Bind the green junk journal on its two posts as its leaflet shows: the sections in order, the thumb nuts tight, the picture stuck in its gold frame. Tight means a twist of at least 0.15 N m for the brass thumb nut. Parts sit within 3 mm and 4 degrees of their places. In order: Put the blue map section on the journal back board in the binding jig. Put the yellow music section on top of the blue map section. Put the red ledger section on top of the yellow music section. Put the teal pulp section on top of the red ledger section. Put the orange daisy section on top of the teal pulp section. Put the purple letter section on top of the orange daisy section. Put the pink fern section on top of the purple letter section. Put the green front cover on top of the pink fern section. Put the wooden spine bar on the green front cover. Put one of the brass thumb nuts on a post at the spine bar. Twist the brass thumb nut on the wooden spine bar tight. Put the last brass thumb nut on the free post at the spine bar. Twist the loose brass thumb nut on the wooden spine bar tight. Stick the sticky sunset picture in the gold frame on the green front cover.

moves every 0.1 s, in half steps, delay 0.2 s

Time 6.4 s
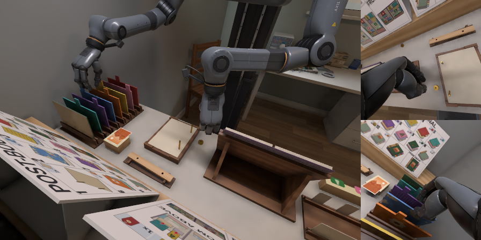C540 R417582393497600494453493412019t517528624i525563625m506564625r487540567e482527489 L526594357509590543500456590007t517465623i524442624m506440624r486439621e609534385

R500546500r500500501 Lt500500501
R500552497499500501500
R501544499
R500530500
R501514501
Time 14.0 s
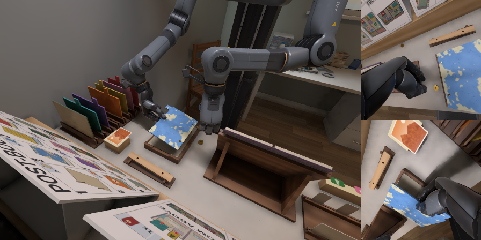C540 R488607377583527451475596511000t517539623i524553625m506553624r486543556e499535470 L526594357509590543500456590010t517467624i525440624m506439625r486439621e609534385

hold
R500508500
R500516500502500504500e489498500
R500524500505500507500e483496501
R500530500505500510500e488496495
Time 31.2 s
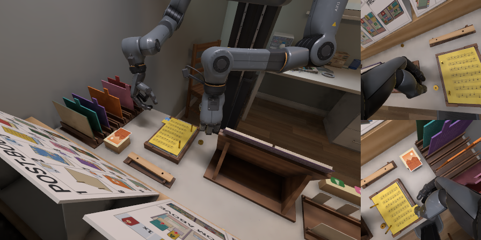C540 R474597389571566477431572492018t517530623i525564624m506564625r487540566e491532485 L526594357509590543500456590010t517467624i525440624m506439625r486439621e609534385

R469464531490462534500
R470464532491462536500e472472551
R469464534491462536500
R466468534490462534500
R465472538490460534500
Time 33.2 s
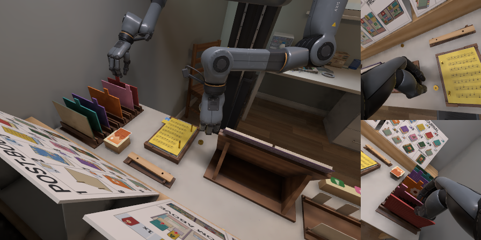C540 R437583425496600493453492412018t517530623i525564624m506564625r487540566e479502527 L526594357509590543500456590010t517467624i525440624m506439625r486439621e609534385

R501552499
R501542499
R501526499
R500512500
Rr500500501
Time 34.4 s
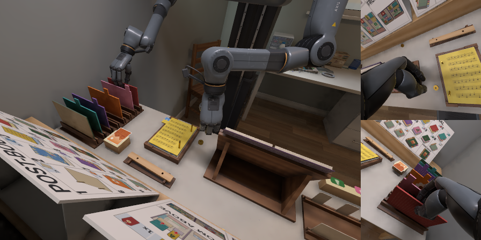C540 R437595425496600493454492412014t517531623i525563624m506561625r487540566e483511523 L526594357509590543500456590010t517467624i525440624m506439625r486439621e609534385

Rt500504500i500496500m500494500
Rt500504500i500496500m500495500
Rt500504500i500496500m500499499
Rt500499500i500496500
Rt500501500i500499500m500497499
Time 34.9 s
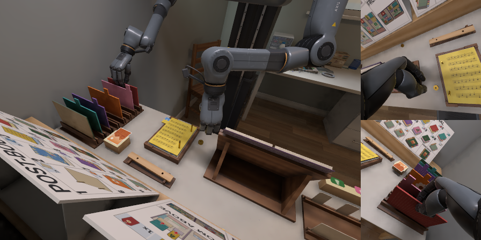C540 R437595425496600493453492412003t517537624i524556624m506555626r487540566e483511523 L526594357509590543500456590010t517467624i525440624m506439625r486439621e609534385

Rt502515494i500494497m500490496r500500499
Rt504529487i499488494m500484492r500500497
Rt505537480i499483492m500481489
R501502501r500500497
R500494500t506535481r500500497
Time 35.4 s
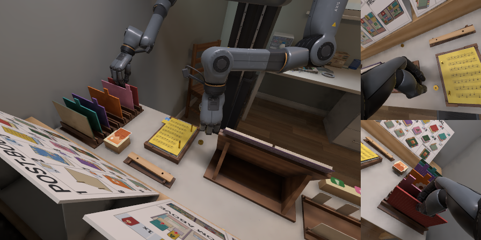C540 R437596425496600493453492412000t517538623i524553624m506553625r487541564e483511523 L526594357509590543500456590010t517467624i525440624m506439625r486439621e609534385

R501482499m500481489
R510468495500500500500r500500497
R524458489
R542452479
R560452468r500501498e510502507
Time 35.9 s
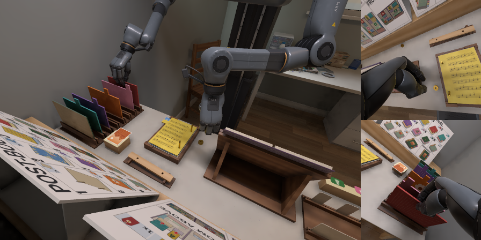C540 R438592424496600493454493412000t516539623i524553624m506553625r487541560e482509524 L526594357509590543500456590010t517467624i525440624m506439625r486439621e609534385

R578458457e518518498
R591464448e526532489
R596466447i499483492r500501499
R594466445
R586472449501504496500
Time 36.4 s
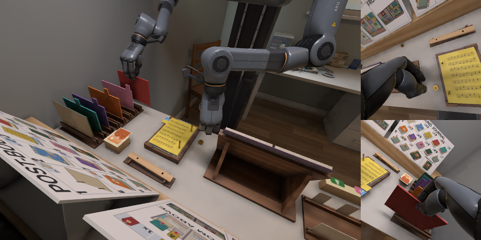C540 R456581415496600493453493412000t516539623i524554624m506553625r487542557e487512525 L526594357509590543500456590010t517467624i525440624m506439625r486439621e609534385

R573476453502508491500
R549486458505512483500
R530492462506518476500
R511502467507524471500
R497508470510526468500
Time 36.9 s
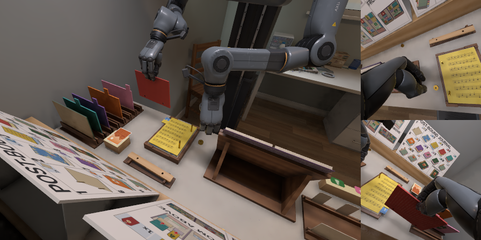C540 R477574402503600495448497415000t516539623i524554624m506553625r486542556e493523515 L526594357509590543500456590010t517467624i525440624m506439625r486439621e609534385

R493510472511528467500
R492510473510530466500
R493512475509530467500
R492514476510528468500
R493516478510528468500
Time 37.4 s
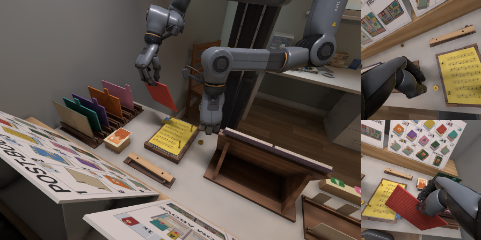C540 R478576394532595500431523431000t516539623i524554624m506553625r486542556e494530501 L526594357509590543500456590010t517467624i525440624m506439625r486439621e609534385

R494518480510530468500
R495520482511530467500
R495520482510528466500
R495520482509528467500
R497522483510530468500
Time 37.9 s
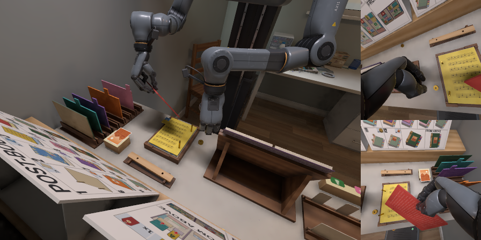C540 R477580388559581496427551455000t516540623i524554624m506553625r486542556e495534488 L526594357509590543500456590010t517467624i525440624m506439625r486439621e609534385

R499522483510530468500
R501522484510530468500
R502522486510528468500
R502524489510528468500
R505524488509530467500
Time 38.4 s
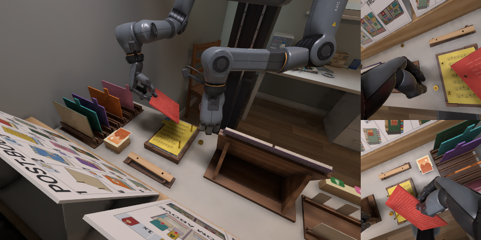C540 R478585383578560483438576480000t516540623i524554624m506553625r486542556e497535477 L526594357509590543500456590010t517467624i525440624m506439625r486439621e609534385

R508524488509530467500e501498479
R510524490510528468500e487496488
R510522490510526471500e487496491
R515526489507522474500e498498487
R521526486505516480500e500498489
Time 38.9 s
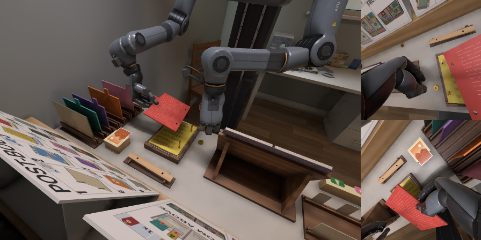C540 R480591378586536465462593502000t516540623i524554624m506553625r486542556e497534471 L526594357509590543500456590010t517467624i525440624m506439625r486439621e609534385

R525526488505510488500e497498494
R524524489503506494500e500498497
R518520492t507534482i499482491m500482489
R511512494
R506506497
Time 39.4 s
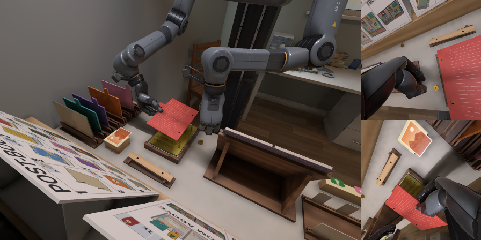C540 R484597375586524455478597511000t516540623i524554624m506553625r486542556e497534468 L526594357509590543500456590010t517467624i525440624m506439625r486439621e609534385

hold
hold
hold
R497506500497500506500
R497514500496498510500e495500509
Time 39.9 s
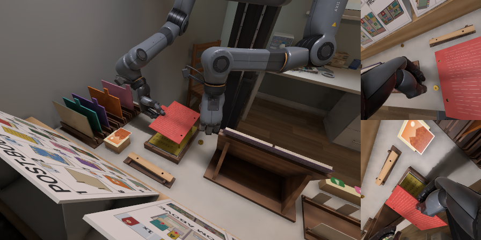C540 R487600374586524454479597511000t517540623i524554624m506553625r486542556e497534467 L526594357509590543500456590010t517467624i525440624m506439625r486439621e609534385

R499520499498498511500e493498507
R499522499496498510500
R500520500
R499518501500500503500e493498499
R499512499e490496499
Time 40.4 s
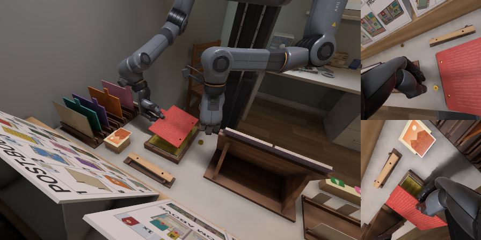C540 R486604374584530455471595507000t517540623i524554624m506553625r486542556e496534468 L526594357509590543500456590010t517467624i525440624m506439625r486439621e609534385

R500510500
hold
hold
hold
R499508501500500503500
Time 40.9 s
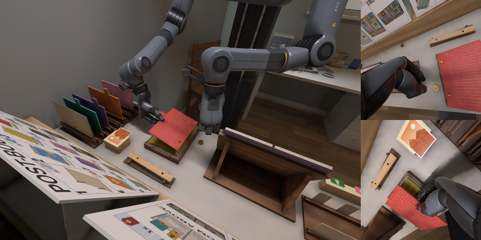C540 R486607374584530455470595508000t517540623i524554624m506553625r486542556e495533468 L526594357509590543500456590010t517467624i525440624m506439625r486439621e609534385

R499518501503500506500
R500526500508500512500
R501530499511500518500
R500522500509502517500
R499512501506502514500
